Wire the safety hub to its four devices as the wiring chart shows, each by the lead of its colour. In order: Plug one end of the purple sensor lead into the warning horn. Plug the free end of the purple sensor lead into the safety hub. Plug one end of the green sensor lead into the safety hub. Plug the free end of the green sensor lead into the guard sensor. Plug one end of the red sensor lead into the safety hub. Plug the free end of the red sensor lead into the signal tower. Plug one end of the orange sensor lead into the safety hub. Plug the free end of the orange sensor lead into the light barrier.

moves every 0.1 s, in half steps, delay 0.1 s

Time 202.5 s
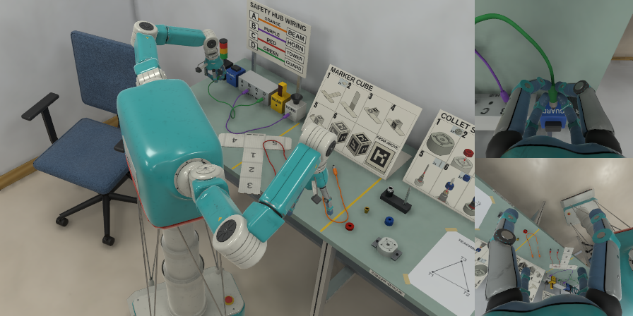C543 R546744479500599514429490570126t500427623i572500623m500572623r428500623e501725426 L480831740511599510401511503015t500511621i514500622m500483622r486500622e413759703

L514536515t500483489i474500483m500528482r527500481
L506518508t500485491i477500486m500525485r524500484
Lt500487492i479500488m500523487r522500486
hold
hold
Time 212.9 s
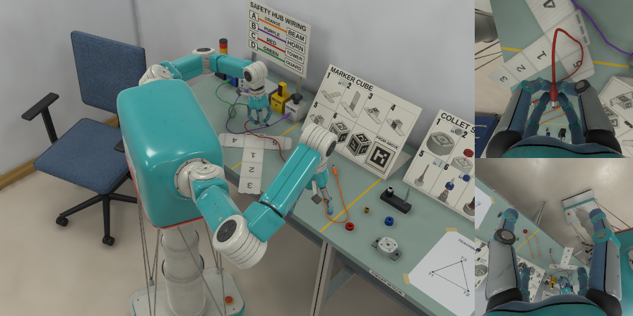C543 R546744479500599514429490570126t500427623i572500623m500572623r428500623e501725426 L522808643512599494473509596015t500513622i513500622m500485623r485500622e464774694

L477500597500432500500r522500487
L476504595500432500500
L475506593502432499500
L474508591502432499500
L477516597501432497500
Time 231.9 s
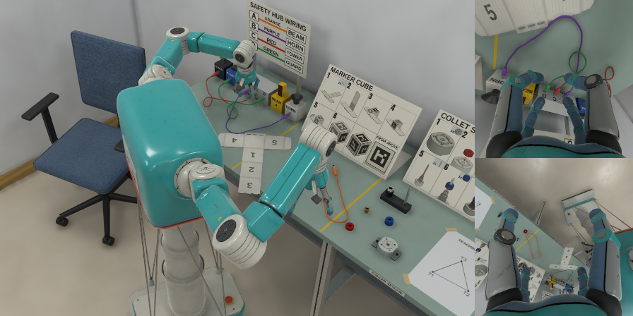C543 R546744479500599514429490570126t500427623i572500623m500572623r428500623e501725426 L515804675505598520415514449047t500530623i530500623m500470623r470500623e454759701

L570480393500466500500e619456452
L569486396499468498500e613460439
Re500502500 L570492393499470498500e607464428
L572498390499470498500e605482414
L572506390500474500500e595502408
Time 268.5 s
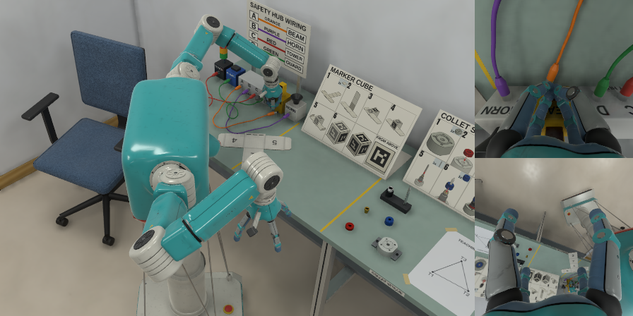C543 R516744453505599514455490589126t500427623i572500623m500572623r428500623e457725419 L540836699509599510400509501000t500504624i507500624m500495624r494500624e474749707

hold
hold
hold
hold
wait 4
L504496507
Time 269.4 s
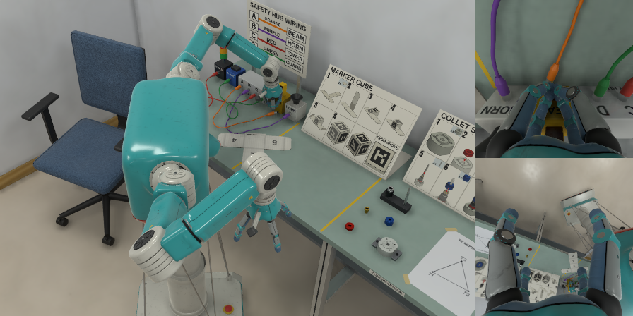C543 R516744453505599514455490589126t500427623i572500623m500572623r428500623e457725419 L540837699510599510400510500000t500504624i507500624m500495624r494500624e474749707

L496498499
L494498497
L494498497r532500473
hold
hold
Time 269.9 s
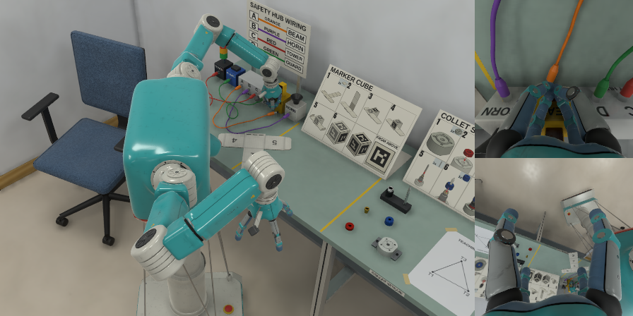C543 R516744454505599514455490589126t500427623i572500623m500572623r428500623e457725419 L540837698510599510400509502000t500504624i507500624m500495624r494500624e473748707

hold
hold
hold
hold
hold
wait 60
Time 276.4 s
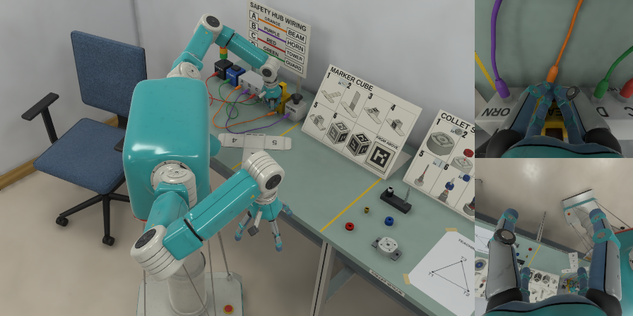C543 R516744454505599513455490589126t500427623i572500623m500572623r428500623e457725419 L540837698509599510400509502000t500504624i507500624m500495624r494500624e473748707

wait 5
L486496489500504500500
L473494479500508500500
L469494480500518500500
L472494483500526500500
L472494486499528499500
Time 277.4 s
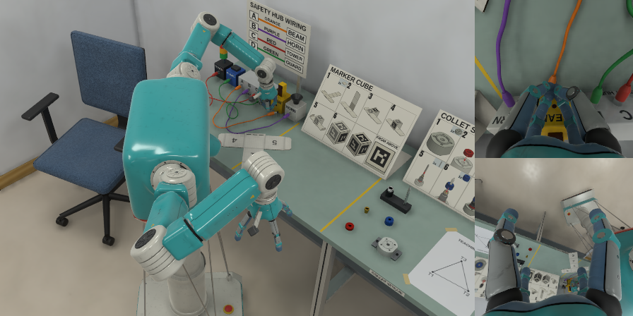C543 R516744454505599513455490589126t500427623i572500623m500572623r428500623e457725419 L534836694511599509401509514000t500504624i507500624m500495624r494500624e469746708

L472494489497526500500
L480496494499514501500
L491498497500504500500
hold
L500496500
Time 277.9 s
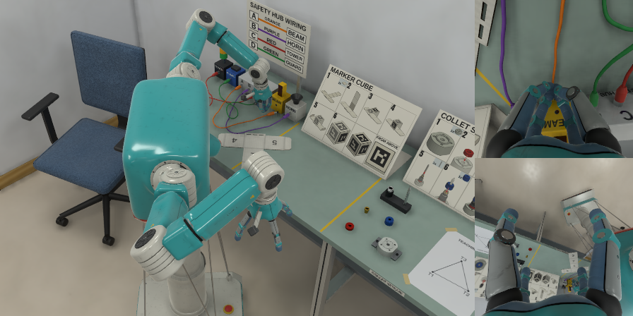C543 R516744454505599513455490589126t500427623i572500623m500572623r428500623e457725419 L530836692512599506404510526000t500504624i507500624m500495624r494500624e466743708

hold
hold
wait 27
L503514503500504503500t500478483i469500474m500531473r530500474
L507530504500510503500t500490491i481500485m500518485r518500485
L506534503t500509499i503500496m500495497r497500496
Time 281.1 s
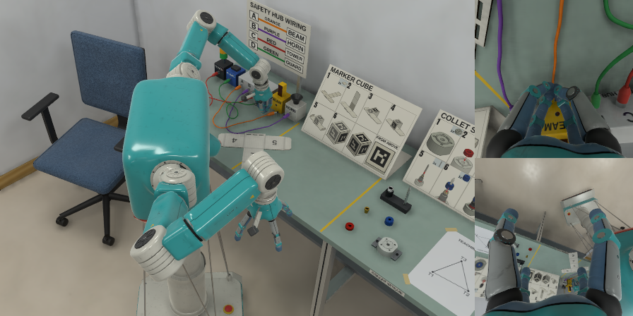C543 R517744454505599513455490589126t500427623i572500623m500572623r428500623e457725419 L531840693511599506405508530000t500505623i507500624m500495623r493500623e468746708

L501528501500502500500t500519501i515500499m500482500r485500499
L500516500t500515501i515500501r485500501
Lt500512501i513500502
hold
Lt500504500i503500500m500497500r497500500
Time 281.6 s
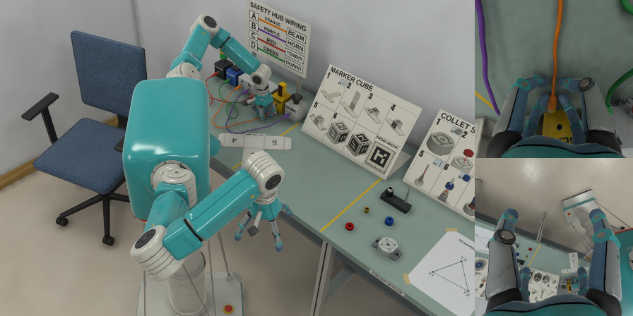C543 R516744454505599513455490589126t500427623i572500623m500572623r428500623e457725419 L531844693511599506405508530030t500522623i521500623m500478624r478500623e469749708

Lt500496500i496500500m500505500r505500500
L499500499
L497504497i495500500m500506500
Lt500495500i495500500m500506500r506500500
Lt500496500i496500500m500506499r506500499
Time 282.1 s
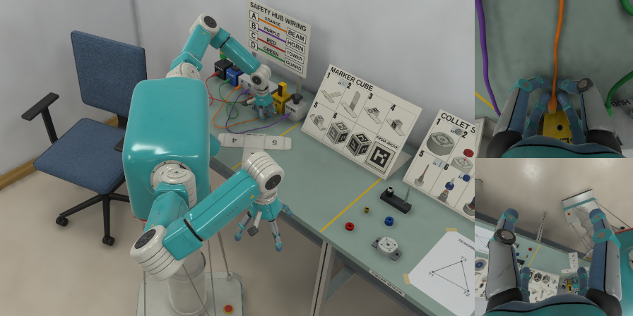C543 R516744454505599514455490589126t500427623i572500623m500572623r428500623e457725419 L531844693511599506405508530019t500516623i516500623m500484624r483500623e469749708

Lt500496500i496500500m500506499
Lt500496501i496500501m500506500r506500500
L500502500499502499500t500496501i496500501m500505500
Lt500496501i496500501m500505500r504500501
L500504500500500500500t500495500i495500500m500507499r506500499
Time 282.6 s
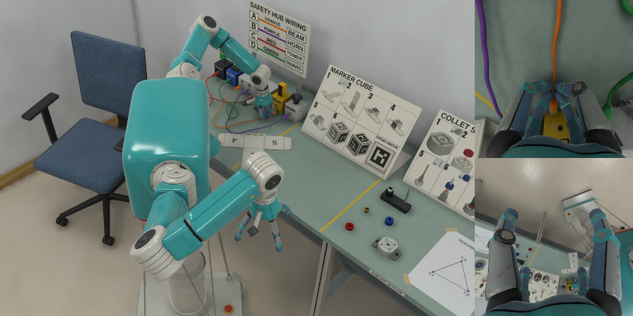C543 R516744454505599514455490589126t500427623i572500623m500572623r428500623e457725419 L531844693511599505405509531007t500510624i511500624m500490625r489500624e469749708

Lt500494500i494500500m500508499r507500499
Lt500493499i493500499m500509500r509500499
Lt500497499i492500500r510500501
L500506503t500498498i497500498m500504497r511500499
Lt500491495i489500493m500515493r514500492
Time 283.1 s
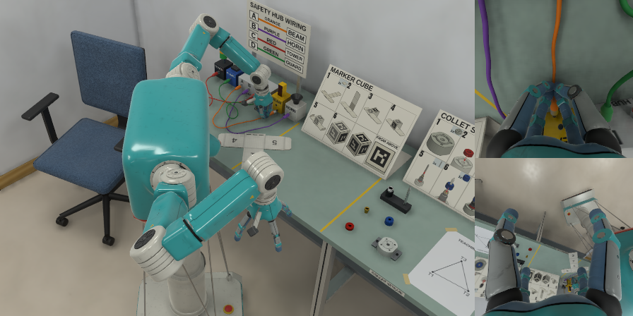C543 R516744454505599514455490589126t500427623i572500623m500572623r428500623e457725419 L531843693511599506405509531002t500508624i508500625m500492626r495500628e469748708

Lt500483490i477500483m500529483r524500480
Lt500475483i468500474m500539472r533500467
Lt500475482i467500472m500540468r535500465
L486504492499498501500i469500473r535500467
L470500482499494501500r535500468
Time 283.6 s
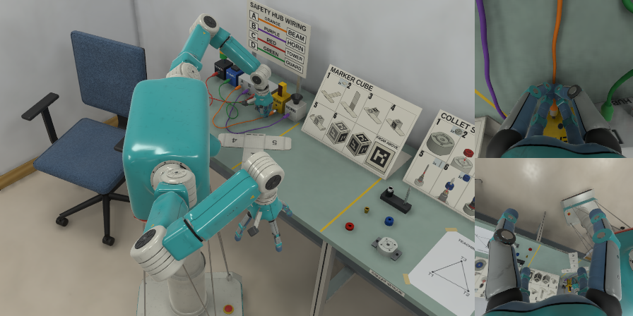C543 R517744454505599513455490589126t500427623i572500623m500572623r428500623e457725419 L530843692511599505405509530000t500505623i505500623m500495626r494500625e469748708

L457498472499488504500
L453498468499482504500r535500468
L459502471497484503500
L472508478
L483510486499498501500
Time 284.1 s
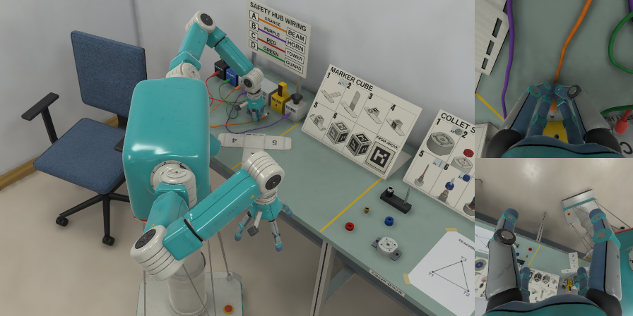C543 R516744454505599514455490589126t500427623i572500623m500572623r428500623e457725419 L521844685509599506402508519000t500505623i505500623m500495626r494500625e465746708

L489508492
hold
hold
L497502500499500501500m500537469
L501496501500500500500t500482487i475500480m500531476r528500476
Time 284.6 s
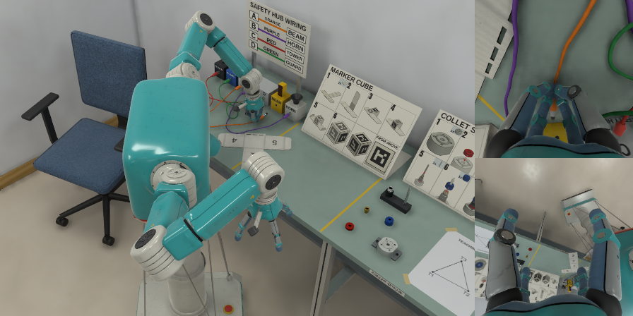C543 R516744454505599514455490589126t500427623i572500623m500572623r428500623e457725419 L521843685509599506402508519000t500505623i505500623m500495626r494500625e465746708

L503494503t500503497i497500494m500508491r506500491
Lt500517500i519500500m500482497r480500500
Lt500523501i522500501m500476499r477500499
L500494500t500519501i522500502m500475498r474500499
L500476500t500512500m500483499r486500499
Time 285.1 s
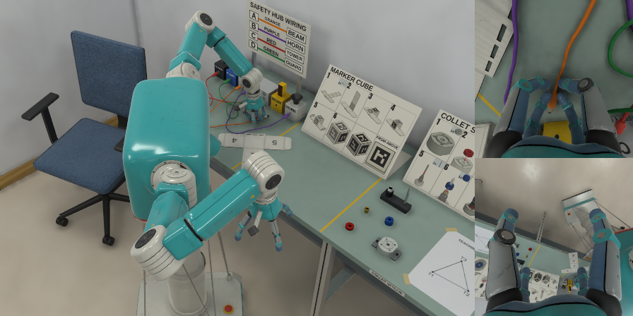C543 R516744454505599513455490589126t500427623i572500623m500572623r428500623e457725419 L521843685509599506402508519034t500525623i523500623m500477624r476500623e465746708

L503454503t500505500m500493499r494500500
L509442508
L514442511
L520470514
L519502515500500503500
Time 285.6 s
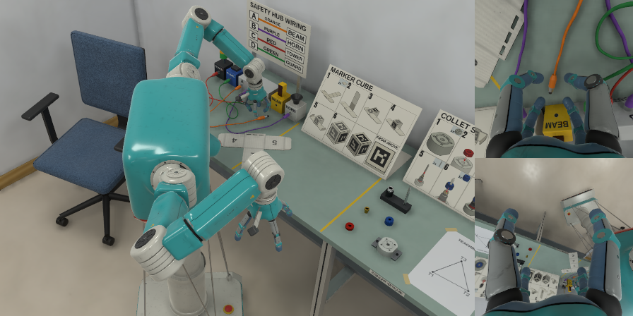C543 R516744454505599514455490589126t500427623i572500623m500572623r428500623e457725419 L524831687509599506402508519046t500530623i530500623m500470623r470500623e462740708

L510510510
L503502503
hold
hold
L503512500501512499500t500495500i496500500m500504500r504500500
